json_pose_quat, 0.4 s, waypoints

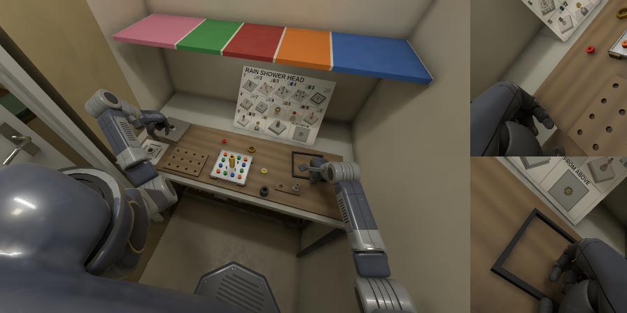R 589 -110 34, 0 0 -100, 98 22 0, 11, tips 18 28 106, 18 65 108, 6 43 74, -10 40 66, -21 39 60. L 460 500 159, 0 -1 -100, -97 26 0, 13, tips 16 -27 124, 15 -67 126, 6 -43 74, -10 -40 66, -21 -39 60. Camera 103 30 689, 56 24 -80, 39 -92 0
{"right": {"position": [0.589, -0.110, 0.034], "rotation": [0.001, -0.625, -0.780, -0.001], "gripper": 0.011, "thumb": [0.018, 0.028, 0.106], "index": [0.018, 0.065, 0.108], "middle": [0.006, 0.043, 0.074], "ring": [-0.010, 0.040, 0.066], "little": [-0.021, 0.039, 0.060]}, "left": {"position": [0.460, 0.500, 0.159], "rotation": [0.002, 0.609, -0.793, 0.002], "gripper": 0.013, "thumb": [0.016, -0.027, 0.124], "index": [0.015, -0.067, 0.126], "middle": [0.006, -0.043, 0.074], "ring": [-0.010, -0.040, 0.066], "little": [-0.021, -0.039, 0.060]}}

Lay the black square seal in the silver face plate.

{"right": {"position": [0.589, -0.112, 0.005], "thumb": [0.017, 0.029, 0.106], "index": [0.017, 0.066, 0.108], "middle": [0.006, 0.043, 0.075]}, "left": {"position": [0.460, 0.501, 0.159], "index": [0.015, -0.066, 0.125], "middle": [0.007, -0.044, 0.075], "little": [-0.021, -0.039, 0.059]}}
